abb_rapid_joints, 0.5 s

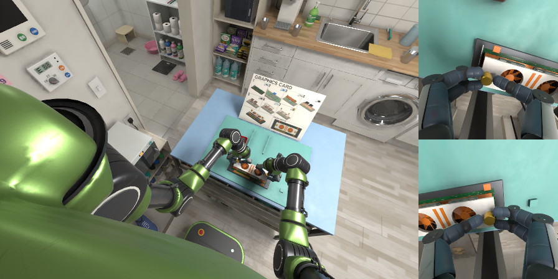R joints -9 8 82 38 -82 101, 517 -88 73, 0 -2 -100, -8 -100 1, 15, tips 0 -16 129, 12 15 130, -12 16 130. L joints -10 8 82 37 -78 107, 519 75 74, -1 1 -100, 17 -99 -2, 14, tips 0 16 129, 12 -16 131, -12 -15 129. Torso joints 817. Base. Camera 95 32 948, 47 24 -85, 46 -89 0
T_ROB_R: MoveAbsJ [-8.7,8.1,82.5,38.3,-81.8,100.6], vmax, fine, tool0;
T_ROB_R: g_MoveTo 14.8;
T_ROB_R: Set_thumb [0.0,-16.4,128.9];
T_ROB_R: Set_index [11.5,15.4,130.4];
T_ROB_R: Set_middle [-11.5,15.6,129.6];
T_ROB_L: MoveAbsJ [-10.5,8.3,82.3,37.4,-78.1,106.6], vmax, fine, tool0;
T_ROB_L: g_MoveTo 14.3;
T_ROB_L: Set_thumb [0.0,15.7,128.5];
T_ROB_L: Set_index [11.5,-16.3,130.6];
T_ROB_L: Set_middle [-11.5,-15.0,129.4];
Set_torso [816.5];
Set_base [0.0,0.0,0.0];

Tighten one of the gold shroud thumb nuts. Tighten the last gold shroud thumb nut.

T_ROB_R: MoveAbsJ [-9.5,16.9,70.6,34.7,-108.2,61.9], vmax, fine, tool0;
T_ROB_R: g_MoveTo 6.9;
T_ROB_R: Set_thumb [0.0,-12.5,129.9];
T_ROB_R: Set_index [11.5,10.5,130.4];
T_ROB_R: Set_middle [-11.5,10.6,130.3];
T_ROB_L: MoveAbsJ [-15.8,2.2,89.6,13.4,-54.0,158.4], vmax, fine, tool0;
T_ROB_L: g_MoveTo 6.9;
T_ROB_L: Set_thumb [0.0,11.8,129.5];
T_ROB_L: Set_index [11.5,-11.3,130.6];
T_ROB_L: Set_middle [-11.5,-12.0,130.2];
Set_base [0.0,0.1,0.0];
